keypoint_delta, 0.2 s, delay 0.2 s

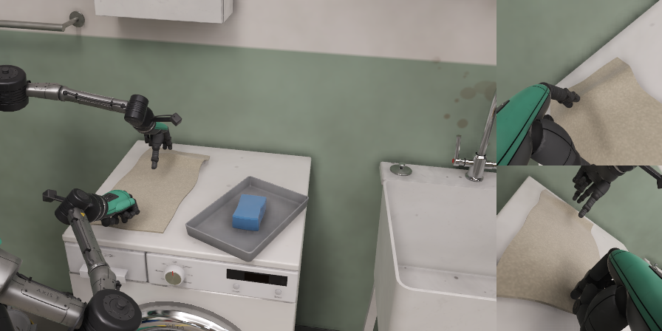R -303 773 1070, 16 94 31, 42 -35 84, 0, tips 21 44 80, 16 53 126, 6 44 74, -10 40 66, -23 39 60. L -242 722 1336, 1 100 3, -19 3 -98, 96, tips 15 12 123, 24 -106 124, 6 -106 125, -10 -40 66, -22 -40 59. Camera 788, 1 49 87, 100 -3 0

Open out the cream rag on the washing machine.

R498502486501500498501500498t500500500i501494498m500500500r500500500l500500501 L489497445498499498498501498t500499500i500500500m500500500r500500500l501501501
